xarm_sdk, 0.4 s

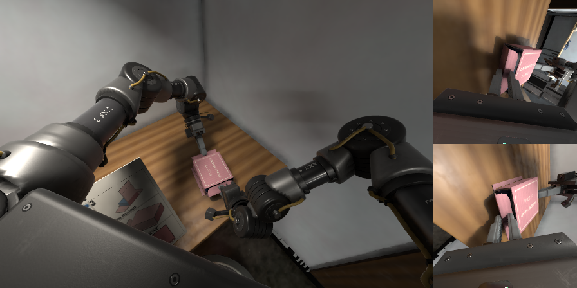R 381 97 42, 54 53 -65, 47 45 76, 14. L 515 226 44, -54 -53 -65, -47 -46 76, 14. Base. Head 20 50. Camera 122 26 627, 60 22 -77, 34 -94 0
right.set_servo_cartesian([381.2, 97.2, 42.5, 130.8, -0.2, 134.2])
right.set_gripper_position(111)
left.set_servo_cartesian([515.3, 225.9, 43.6, 130.8, -0.1, -45.5])
left.set_gripper_position(111)
base.move(0.0, 0.0, 0.0)
head.move(20.0, 50.4)

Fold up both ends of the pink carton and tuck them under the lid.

right.set_servo_cartesian([383.3, 100.1, 49.7, 130.1, 0.1, 134.2])
right.set_gripper_position(166)
left.set_servo_cartesian([513.1, 223.0, 49.8, 129.9, 0.2, -45.4])
left.set_gripper_position(173)
